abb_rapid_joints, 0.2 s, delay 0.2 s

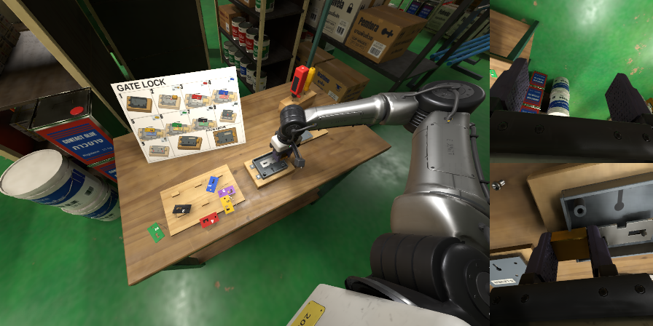R joints 106 75 -121 121 -95 75 -121, 403 -385 60, 0 0 -100, 22 97 0, 37. L joints 137 5 51 117 35 91 41, 46 519 444, 0 0 -100, 0 100 0, 94. Torso joints 307. Base. Head -39 58. Camera 213 -44 582, 41 -34 -85, -64 -77 0
T_ROB_R: MoveAbsJ [105.8,74.8,-121.1,121.3,-94.6,74.5,-121.0], vmax, fine, tool0;
T_ROB_R: g_MoveTo 37.5;
T_ROB_L: MoveAbsJ [136.6,5.3,51.3,116.7,35.3,90.7,40.7], vmax, fine, tool0;
T_ROB_L: g_MoveTo 94.0;
Set_torso [307.2];
Set_base [0.0,0.0,0.0];
Set_head [-39.5,58.1];

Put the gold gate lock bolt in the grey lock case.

T_ROB_R: MoveAbsJ [104.7,74.5,-121.4,121.0,-95.5,73.4,-120.9], vmax, fine, tool0;
T_ROB_R: g_MoveTo 23.9;
